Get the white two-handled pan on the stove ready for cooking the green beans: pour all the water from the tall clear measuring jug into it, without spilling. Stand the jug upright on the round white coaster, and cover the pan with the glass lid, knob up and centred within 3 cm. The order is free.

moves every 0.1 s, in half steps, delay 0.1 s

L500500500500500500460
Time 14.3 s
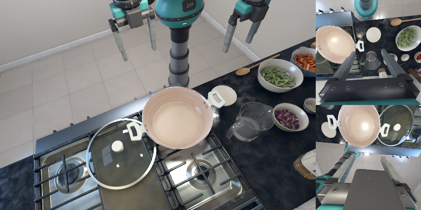C557 R478583352499600500409499459080e433530402 L555598370500600501592500540080e599556417

R492500498 L502502499499496502460
R480500497 L505504497501492504460e505494505
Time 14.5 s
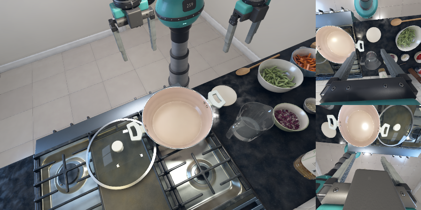C557 R478583352499600500409499459080e433530402 L555598369499600501591500541067e600556417

R457502491 L510508494502482507464
R433502486 L517512490501470511500e517500513
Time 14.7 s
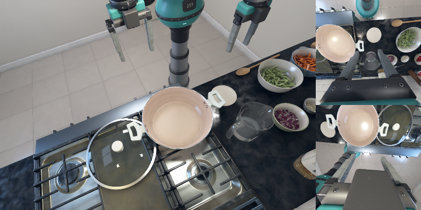C557 R474583351499600500409499459080e431532403 L556599369497600501588502547049e601556418

R412502481 L522518487502462515500e524510517
R398502477 L526520486503456519500e527516515
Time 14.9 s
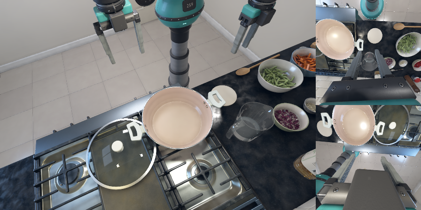C557 R467583350500600499409499459080e428533404 L558601368493600501583505556036e602556419

R390502477 L527524484503452519500e530524518
R386500476 L527522482503452519500
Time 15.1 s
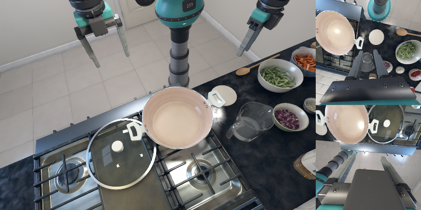C557 R452583346500600499409500459080e422540405 L562604366484599500568511573031e606559422

R392502478 L529522483503450521500
R408502480501500502500e495506503 L530522481503450521500
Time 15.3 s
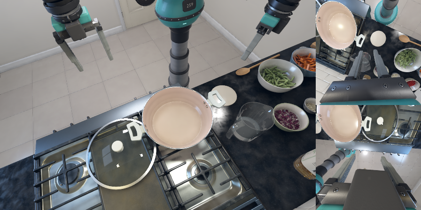C557 R440583344500600499409500459080e420543406 L565606364476597498552515584031e610562424

R429500485e504490501 L530522481503452519500
R451498489e504492501 L530522481503452519500e523532523
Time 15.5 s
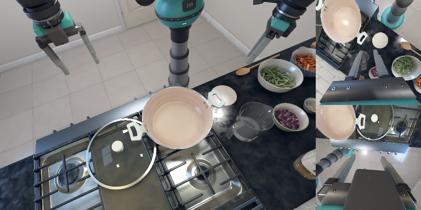C557 R432583342500600500409500459080e420543406 L568608362469595494534517593031e612564426

R475500493 L527520482503452519500
R490500497 L530520481503450519500
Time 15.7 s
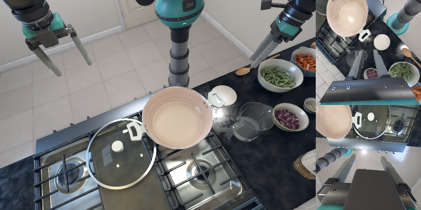C557 R429583341500600500409500459080e421542406 L571611360464593489515517597031e615568429

L532520480503450521500
L532522480503452521500
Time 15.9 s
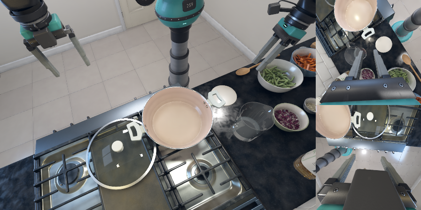C557 R429583341499600500409499459080e421542406 L574613357459590483495516599031e618571432

L530520479503452519500
L530520479503450519500
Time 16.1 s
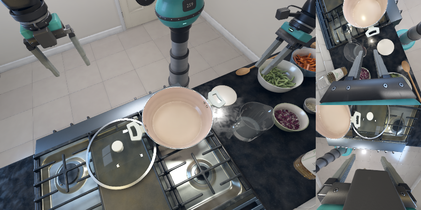C557 R429583341499600500409499459080e421542406 L578615355456587477475513596031e620573434

L524526479502456517500
L518532478502462515500
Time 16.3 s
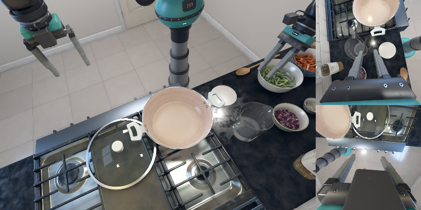C557 R429583341499600500409499459080e421542406 L581618353455584470458510590031e621575437

L506538477501472511500
L494540478500482506500
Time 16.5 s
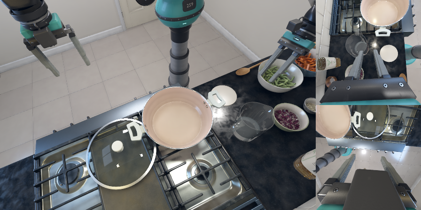C557 R429583341499600500409499459080e421542406 L582622350455582465448507585031e622578437

L488534482499492504500
L489526489
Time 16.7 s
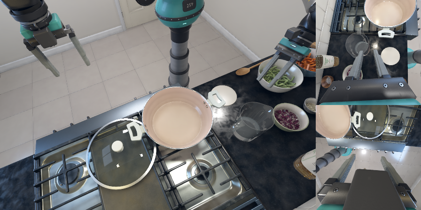C557 R429583341499600500409499459080e421542406 L580626348455582464444506583031e621580436

L491514494500500500500
L497506497
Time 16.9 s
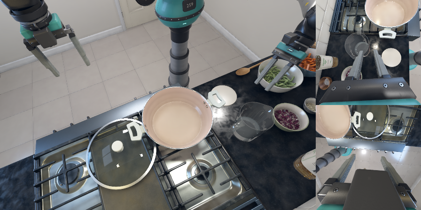C557 R429583341499600500409499459080e421542406 L579628348455582464444506583031e620581436

hold
hold
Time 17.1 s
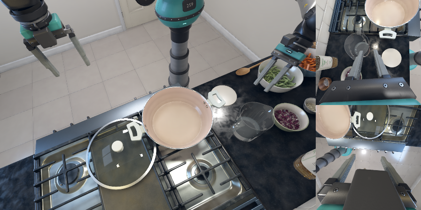C557 R429583341499600500409499459080e421542406 L579628347455582464444506583031e620581435

L497506497
L489514493
L481528487
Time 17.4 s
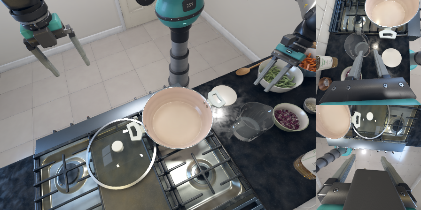C557 R429583341499600500409499459080e421542406 L579629347455582464444506583031e620581435

L474538481
L468544479
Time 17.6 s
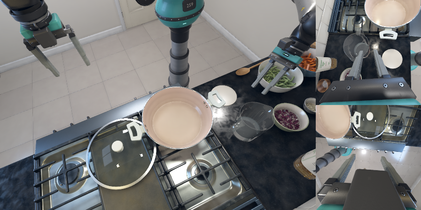C557 R429583341499600500409499459080e421542406 L576632345455582464444506583031e618583432

L468546479
L473546478
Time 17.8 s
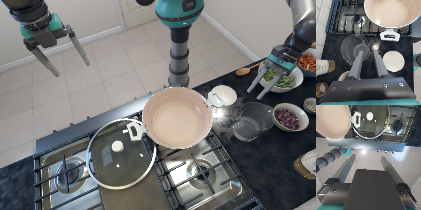C557 R429583341499600500409499459080e421542406 L573637343455582464444506583031e615586430

L475546479
L476542481
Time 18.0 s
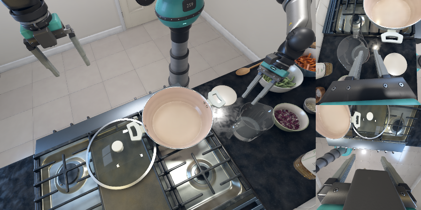C557 R429583341499600500409499459080e421542406 L570642341455582464444506583031e613588427

L481536485
L488524491
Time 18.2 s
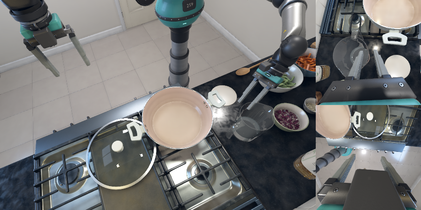C557 R429583341499600500409499459080e421542406 L567647339455582464444506583031e611590425

L493514494
hold
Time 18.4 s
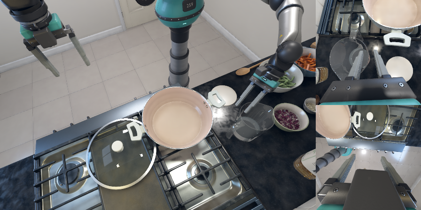C557 R429583341499600500409499459080e421542406 L566649338455582464444506583031e610591424

hold
L500500500500500500468
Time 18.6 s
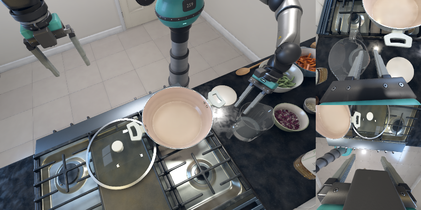C557 R429583341499600500409499459080e421542406 L566650338455582464444506583031e610591424

hold
hold
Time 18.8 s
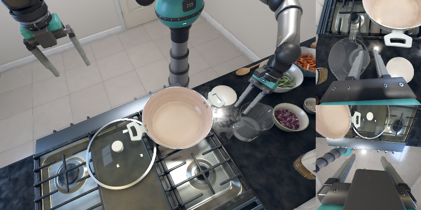C557 R429583341499600500409499459080e421542406 L566650338455582464444506583022e609591424

hold
hold
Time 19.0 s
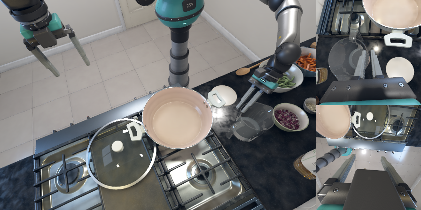C557 R429583341499600500409499459080e421542406 L566650337455582464444506583006e610591424

hold
L500500500
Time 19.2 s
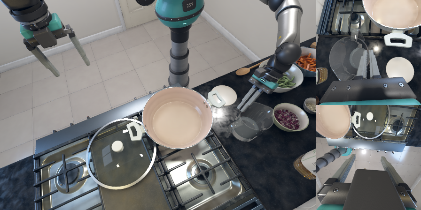C557 R429583341499600500409499459080e421542406 L566650338455582464444506583005e609591424

hold
hold
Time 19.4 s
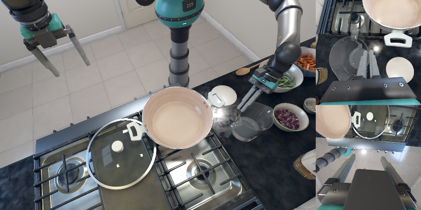C557 R429583341499600500409499459080e421542406 L566650338455582464445506583005e609591424

L500492500
L500484500
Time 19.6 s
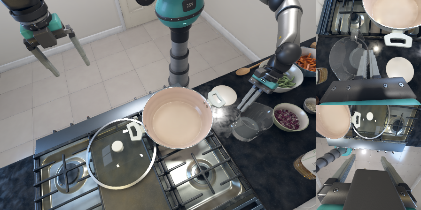C557 R429583341499600500409499459080e421542406 L566650338455582464445506583005e609591424

L501472498
L501464498
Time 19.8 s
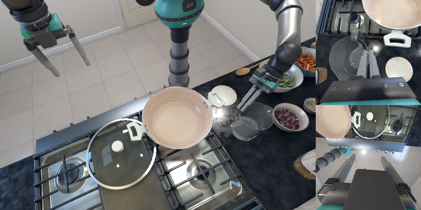C557 R429583341499600500409499459080e421542406 L566648338455582465444505583005e610590424

L500466500e508476502
L500474500
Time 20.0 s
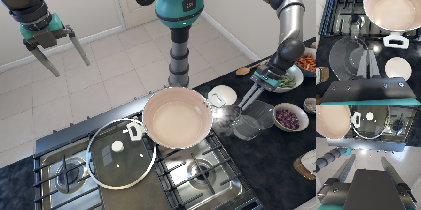C557 R429583341499600500409499459080e421542406 L566644338455582465444505583005e610588424

hold
L500494500
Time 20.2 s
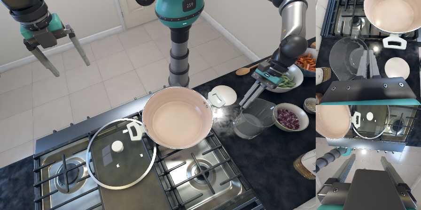C557 R429583341499600500409499459080e421542406 L566643338455582464444505583005e611587424

L501496498496500499500
hold
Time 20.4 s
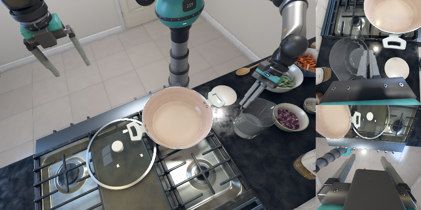C557 R429583341499600500409499459080e421542406 L566642338455582464444505583005e611587424

hold
L499486502
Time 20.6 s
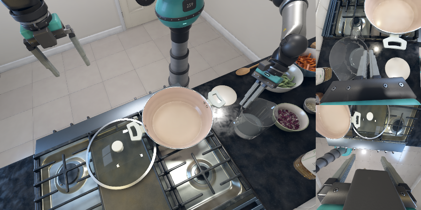C557 R429583341499600500409499459080e421542406 L566642337455582464444506583005e611587424

L499472502
L500450500
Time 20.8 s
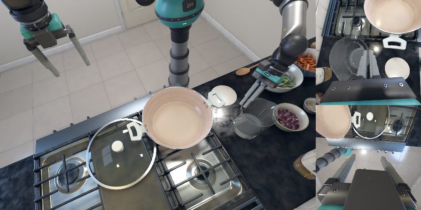C557 R429583341499600500409499459080e421542406 L566640338455582464444506583005e611585425

L500434500
L489422501
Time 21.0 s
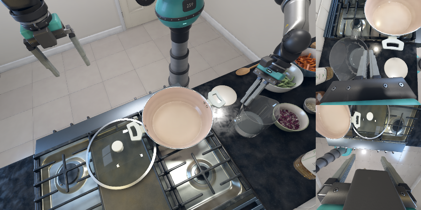C557 R429583341499600500409499459080e421542406 L566635338455582464444506583005e612582424

L476420506498498499500
L452430510498496499500
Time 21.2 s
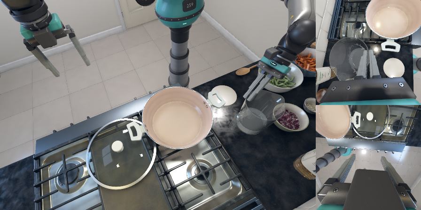C557 R429583341499600500409499459080e421542406 L564626338455582464444506583005e612578424

L430444515499496502500
L410456518502494507500
